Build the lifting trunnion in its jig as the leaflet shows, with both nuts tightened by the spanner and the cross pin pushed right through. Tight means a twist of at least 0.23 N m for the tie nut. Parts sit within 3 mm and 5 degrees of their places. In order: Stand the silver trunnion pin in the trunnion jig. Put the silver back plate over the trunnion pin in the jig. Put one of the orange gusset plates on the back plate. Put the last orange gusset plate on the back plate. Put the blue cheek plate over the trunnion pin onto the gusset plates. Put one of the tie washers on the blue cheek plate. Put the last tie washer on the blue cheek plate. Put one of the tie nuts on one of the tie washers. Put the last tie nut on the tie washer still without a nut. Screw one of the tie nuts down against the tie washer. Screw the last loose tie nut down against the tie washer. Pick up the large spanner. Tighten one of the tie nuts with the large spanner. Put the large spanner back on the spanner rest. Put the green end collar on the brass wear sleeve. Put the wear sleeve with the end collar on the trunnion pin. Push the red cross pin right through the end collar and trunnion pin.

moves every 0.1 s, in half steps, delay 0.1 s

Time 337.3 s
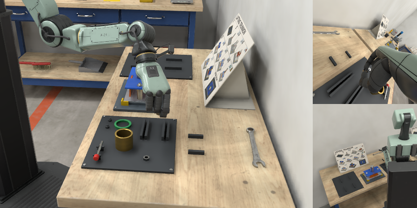C528 R505638496502600494538494408004t523539628i524570631m508554576r487552568e412596561

R524458559502464501500
R523458557503462500500
R519458556503462500500
R516460560501462498500
R513460560500462500500
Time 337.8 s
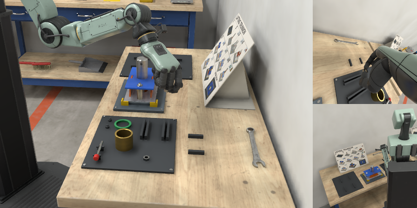C528 R510626512504600495568494427004t523539628i524570631m508554576r487552568e410598565

R509462559502464501500
R509462559503464500500
R506460559503462500500
R502460558502462501500
R499460558502462501500
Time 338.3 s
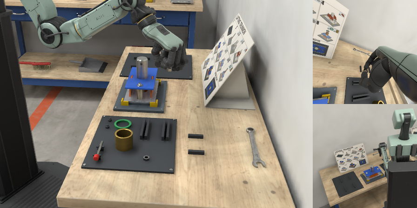C528 R512615529505600496590494456004t523539628i524570631m508554576r487552568e409599567

R497460557502462501500
R496458559503464500500
R498458560503464500500
R495456560502462501500
R493454559502462501500
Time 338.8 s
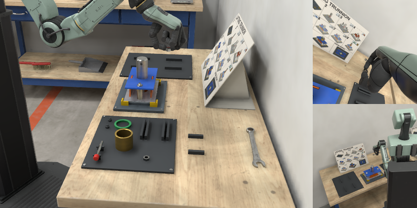C528 R511604545506600497599494491004t523539628i524570631m508554576r487552568e411598568

R492456558502462501500
R489460558503462503500
R485458560503462503500
R479458560502464501500
R475464562502464501500
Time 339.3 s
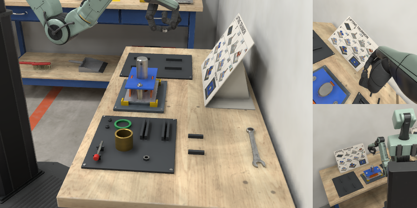C528 R507592562506600500596494527004t523539628i524570631m508554576r487552568e416595568

R471468564502462501500
R468478564502462501500
R467490563503462503500
R467512563503462503500
R469534563502464501500
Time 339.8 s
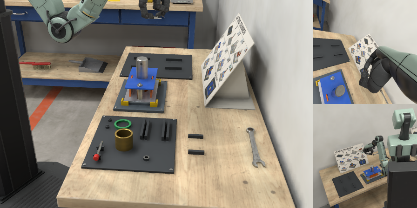C528 R498588580506600502580494559004t522539628i524570631m508554576r487552568e416595571

R473566555500468503500
R478590546502474501500
R483598530502482501500
R486600517502486501500
R488600511
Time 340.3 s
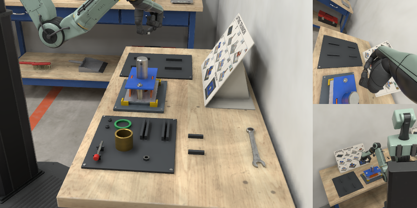C528 R492611591505600503565495576004t522539628i524570631m508554576r487552568e403603577

R491602508501496498500
R492598504500496500500
R494590501500498500500
R497574500
R498554499t500505499i501493496
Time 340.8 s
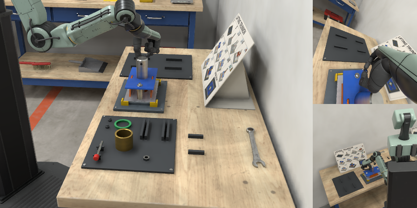C528 R490637592504600504562495578004t522539628i524570631m508554576r487552568e393607579

R498528499
hold
hold
hold
hold
R497502500503500500500
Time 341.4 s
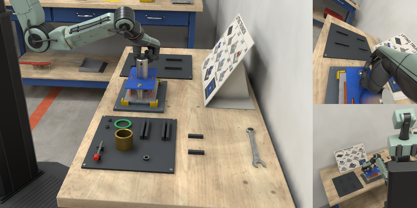C528 R490640592505600504562494578004t522538629i524569631m508554576r487552568e391607579

R496504502508500499500
R496508502
R497510500503500500500
R500510500503500500500
R500500500500500500500
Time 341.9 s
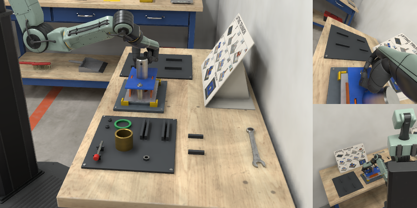C528 R489642592505600508562490578004t522538629i524569630m508554576r487552568e390608579

hold
R502500501500500500500
R500500500
hold
Rt501506497i501495497
hold
R500500500501510498500
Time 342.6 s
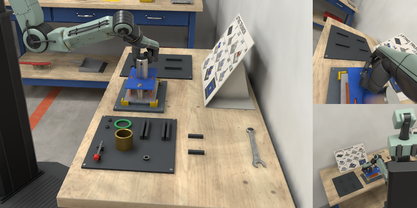C528 R489642592505600508562491578004t522538629i524569630m508554576r487552568e390608579

R500500500501524498500
R500500500500534500500
R499502502500536500500
R499502502500536500500
R500500500500536500500
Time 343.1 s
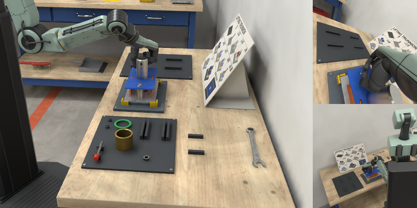C528 R489642592507599507580490559004t522538628i524569630m508554576r487552568e381610581

R499500502500536500500
R499500502500536500500
R499502502500536500500
R500502500498536499500
R499502502498536499500
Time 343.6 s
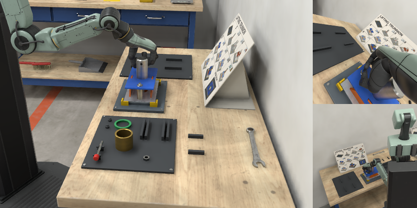C528 R489642592509600505596490528004t522538628i524569630m508554576r487552568e374611584

R499502502500536500500
R500502500500536500500
R500502500499536502500
R499504502499536502500
R499504502500536500500
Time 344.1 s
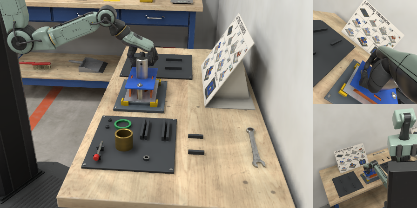C528 R489642592510600501599490493004t522538628i524569630m508554576r487552568e371611585

R499504502500536500500
R499504502500536500500
R500504500500526500500
Rt502506498i501495498
R500504500499502502500t501503499i501498499
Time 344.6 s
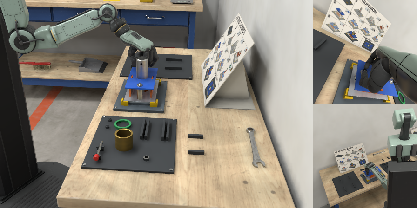C528 R489642592511599498593490465004t522538628i524570630m508554576r487552568e372611586

Rt499500500i499500500
Rt500499500i500501500
Ri500501500
Rt500498500i500502500
Rt500498500i499502500
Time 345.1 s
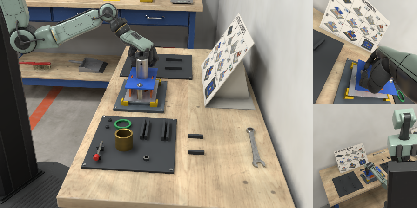C528 R489642592510599498593490464006t522537628i524571630m508554576r487552568e372611586

Rt500494502i499506500m500500501r500499501
Rt500496500i499507500m500499506r500498505
Rt500499500m500498509r500499506
Rm500499509r500499507
Rt500502500m500500507r500499506
